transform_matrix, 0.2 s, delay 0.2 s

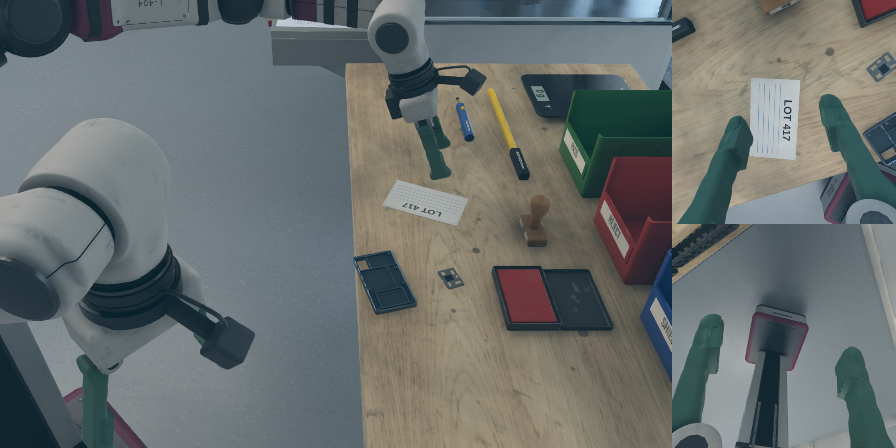R 522 74 226, 0 0 -100, 0 -100 0, 100. L 394 632 120, 30 23 -93, 61 -79 0, 62. Camera 826 -42 667, -52 54 -66, 72 70 1
right matrix: 1.000 0.000 0.000 0.522 0.000 -1.000 -0.001 0.074 0.000 0.001 -1.000 0.226; gripper: 0.100
left matrix: 0.735 0.609 0.298 0.394 0.566 -0.793 0.225 0.632 0.373 0.003 -0.928 0.120; gripper: 0.062

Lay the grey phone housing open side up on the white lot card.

right matrix: 1.000 0.001 0.000 0.522 0.001 -1.000 0.000 0.074 0.000 0.000 -1.000 0.226
left matrix: 0.534 0.817 0.218 0.410 0.758 -0.577 0.305 0.608 0.375 0.002 -0.927 0.112; gripper: 0.082
